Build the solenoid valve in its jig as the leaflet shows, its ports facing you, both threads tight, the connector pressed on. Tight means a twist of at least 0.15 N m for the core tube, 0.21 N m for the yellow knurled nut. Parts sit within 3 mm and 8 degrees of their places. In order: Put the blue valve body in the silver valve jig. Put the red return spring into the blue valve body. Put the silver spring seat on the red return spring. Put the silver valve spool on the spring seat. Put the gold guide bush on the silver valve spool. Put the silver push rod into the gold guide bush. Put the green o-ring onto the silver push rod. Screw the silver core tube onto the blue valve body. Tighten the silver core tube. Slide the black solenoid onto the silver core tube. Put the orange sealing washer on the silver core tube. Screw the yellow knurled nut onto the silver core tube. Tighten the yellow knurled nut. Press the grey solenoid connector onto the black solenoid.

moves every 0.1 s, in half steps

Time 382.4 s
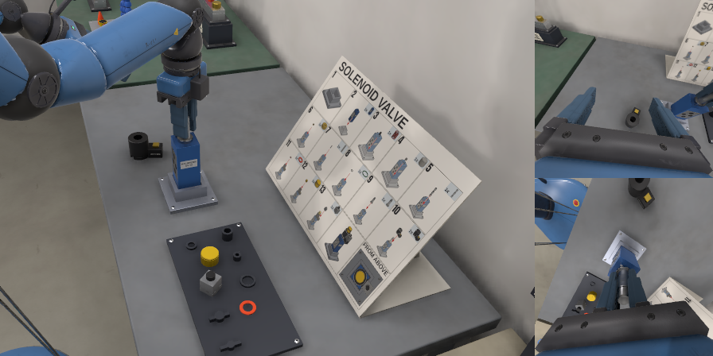C539 R471639455500600500550500587018e433576385 L433625494569558543548508412094e339593410

R500500500500608500500
R500500500500610500500
R500500500500610500500
R500500500500610500500
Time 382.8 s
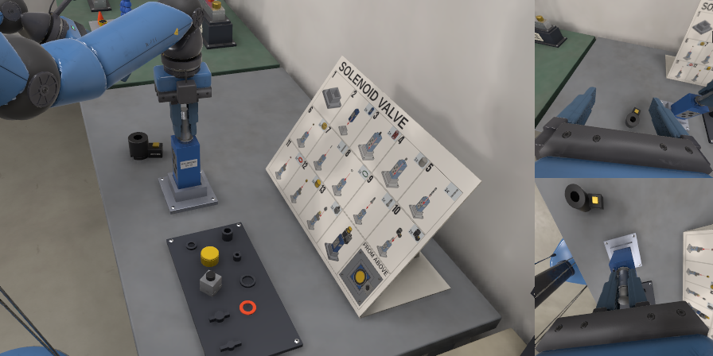C539 R471639455500600500598500521018e433576385 L433625494569558543548508412094e339593410

R500500500500602500510
R500500500500562500509
R500500500500522500500
hold
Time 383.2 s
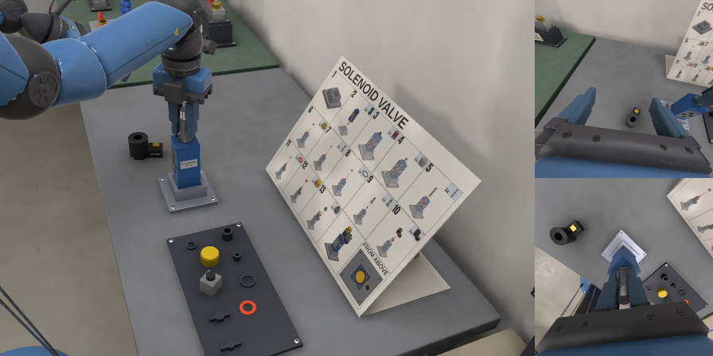C539 R471639455500600500596500473027e433576385 L433625494569558543548508412094e339593410

hold
hold
R500500500500492500500
R500500500500456500500
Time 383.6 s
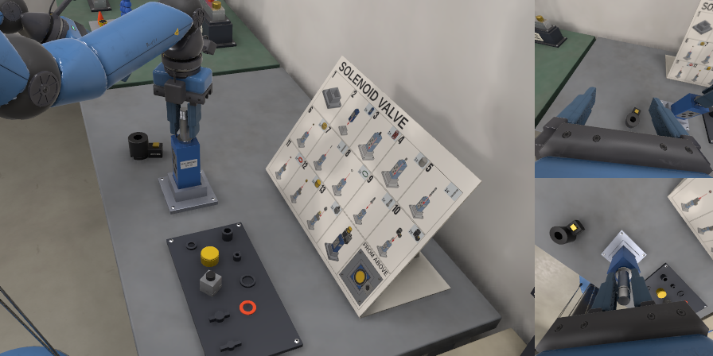C539 R471640455500600500598500479027e433576385 L433625494569558543548508412094e339593410

R500500500500418500500
R498500500500400500500
R498498500500398500500
R500498498500398500500
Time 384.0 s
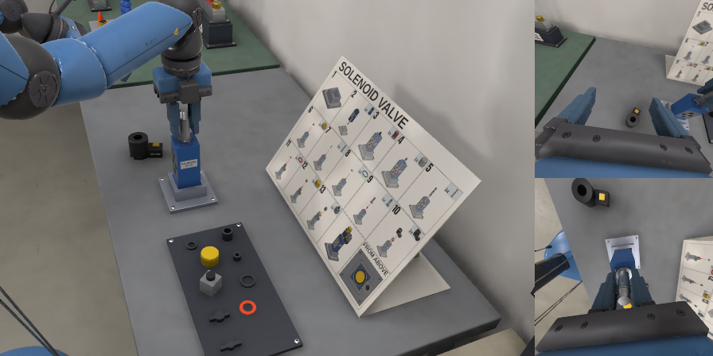C539 R471639455500600500586500551027e433576385 L433625494569558543548508412094e339593410

R500500498500398502500
R500500500500398502500
R500500500500398500500
R500500500500398500500
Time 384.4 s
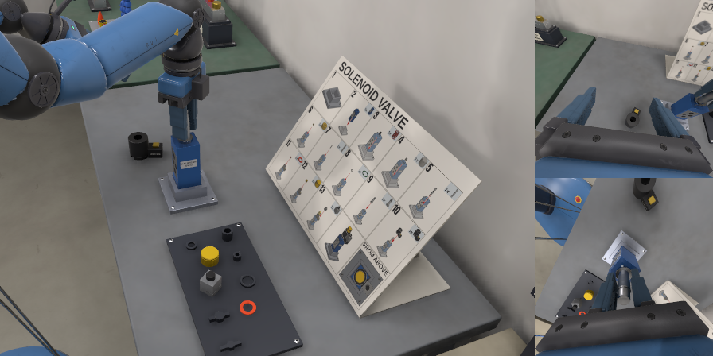C539 R471640455500600500525500597027e433576385 L433625494569558543548508412094e339593410

R500500500500398500500
R500498500500398500500
R500498500500404500500
R500500500500440500500
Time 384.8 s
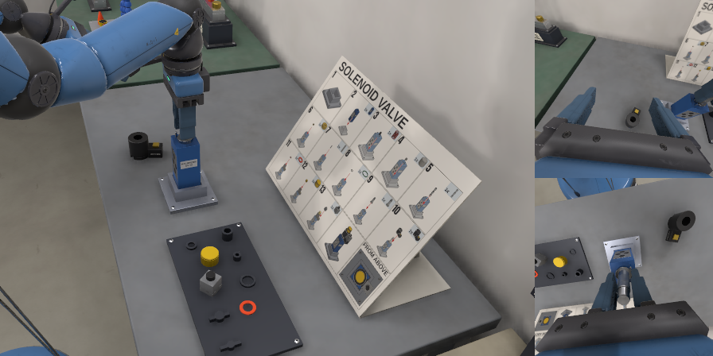C539 R471639455500600500455500589027e433576385 L433625494569558543548508412094e339593410

R500500500500480500500
hold
R500500498500500500472
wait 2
R500498500
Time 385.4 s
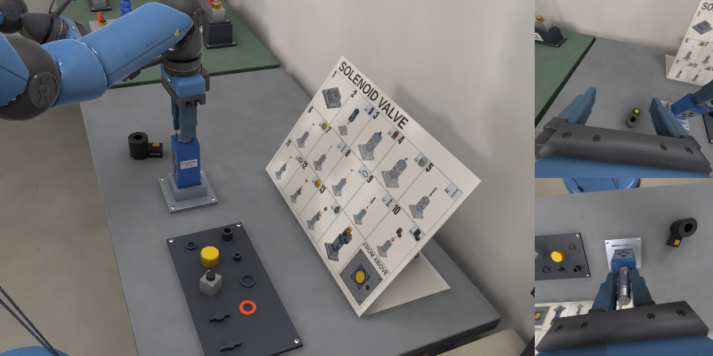C539 R471640455500600500452500588022e433576385 L433625494569558543548508412094e339593410

hold
hold
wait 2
R500498500500544500500
R500498500500588500500
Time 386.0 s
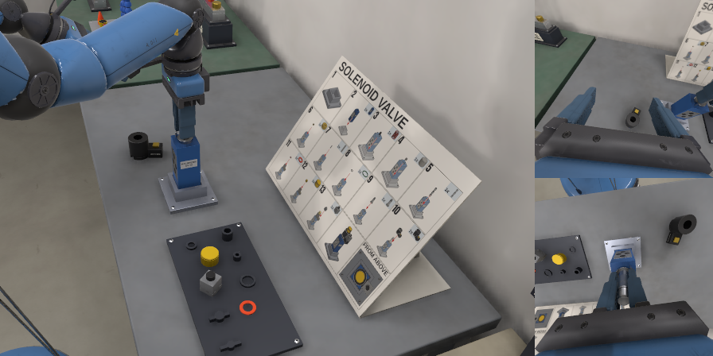C539 R471640455500600500464500593018e433576385 L433625494569558543548508412094e339593410

R500498500500602500500
R500498500500602500500
R500498500500602500500
R500498500500602500500
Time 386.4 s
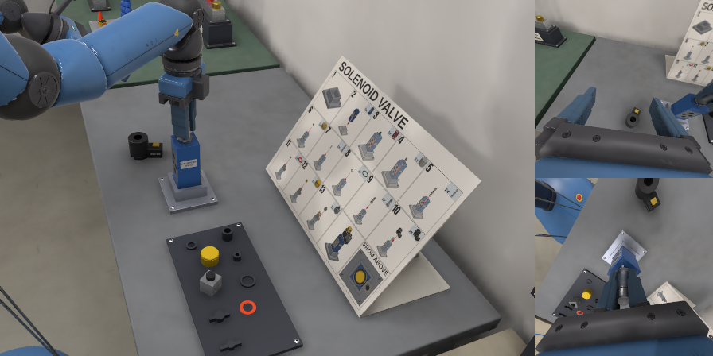C539 R471640455500600500540500592018e433576385 L433625494569558543548508412094e339593410

R500498500500602500500
R500498500500602500500
R500498500500602500500
R500498500500602500500
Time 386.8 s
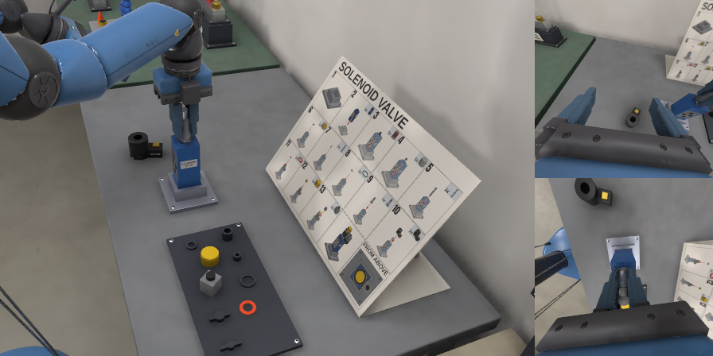C539 R471640455500600500593500538018e433576385 L434625494569558543548508412094e339593410

R500498500500604500500
R498498500500598500500
R498498500500562500500
hold
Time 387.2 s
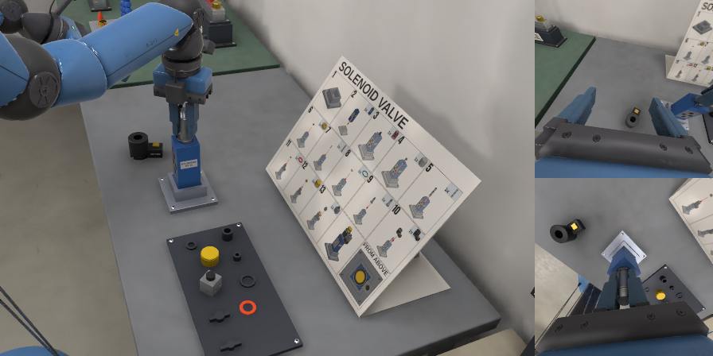C539 R471640455500600500597500475018e433576385 L434625494569558543548508412094e339593410

hold
R498498498500502500500
hold
hold
R498498498500502500513
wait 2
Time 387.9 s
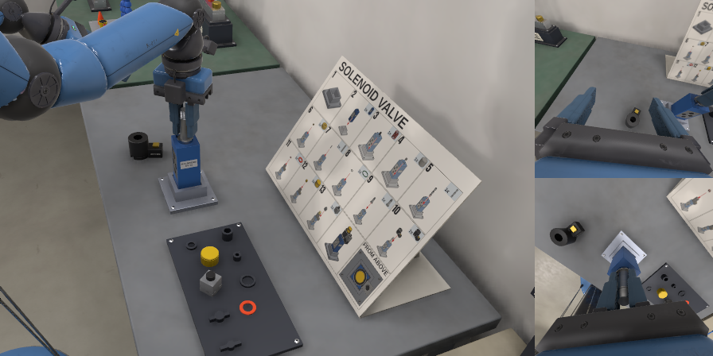C539 R471640455500600500596500473018e433576385 L434625494569558543548508412094e339593410

hold
hold
hold
hold
hold
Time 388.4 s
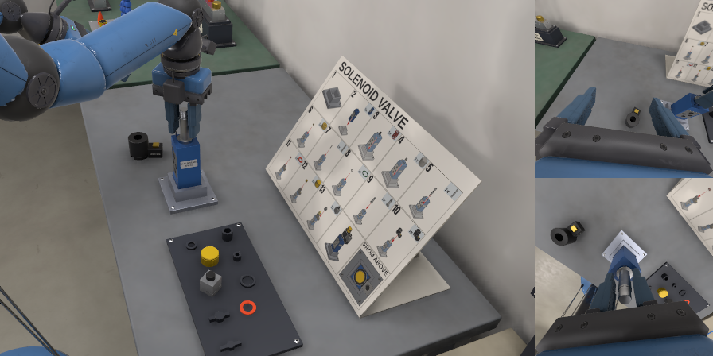C539 R471640455500600500596500473031e433576385 L433625494569558543548508412094e339593410

hold
R500480500 L504516497498500502480
R500458500 L509536492495502505500
R500436500 L516556487491502508500
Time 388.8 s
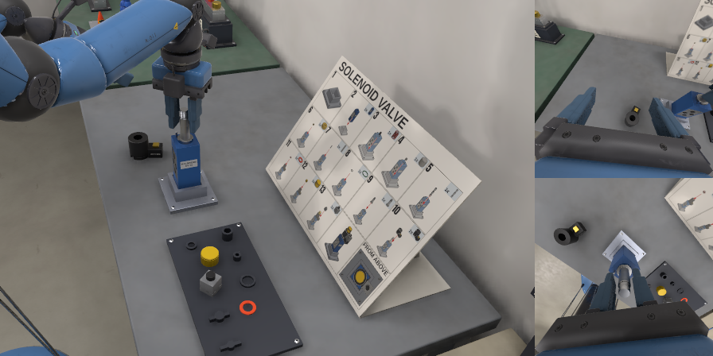C539 R471635455500600500596500473031e433576385 L434629494569560541547507412094e339593411

R501426496500500500513 L519574484488502513500
R510438480503506495500 L523586483487504515500
R523462461506512491500 L523588481487504515500
R534488436511516485500 L521582481486504513500
